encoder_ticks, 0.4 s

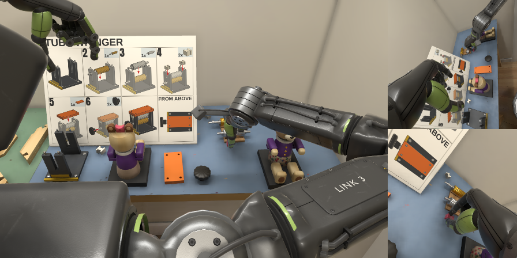R joints 115 73 -122 120 57 -56 58, 477 -327 35, 5 -4 -100, 100 -2 5, 0, tips 15 35 124, 16 56 126, 7 45 63, -10 41 57, -22 42 51. L joints 136 31 -94 100 121 -66 18, 390 1 321, 0 0 -100, -57 82 0, 43, tips 15 -7 124, 15 -86 125, 6 -43 74, -10 -41 65, -21 -39 60. Torso joints 283. Camera -109 -205 546, 78 -3 -62, -4 -100 0
3359,2883,660,3409,2702,1410,2712,0,15,35,124,16,56,126,7,45,63,-10,41,57,-22,42,51,3594,2396,973,3181,3429,1298,2253,43,15,-7,124,15,-86,125,6,-43,74,-10,-41,65,-21,-39,60,283

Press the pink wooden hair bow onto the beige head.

3365,2885,665,3409,2713,1403,2703,0,17,49,119,18,42,121,7,45,63,-10,42,56,-21,41,52,3594,2396,973,3181,3429,1298,2253,43,15,-7,124,15,-87,125,6,-44,74,-10,-41,65,-21,-39,59,283
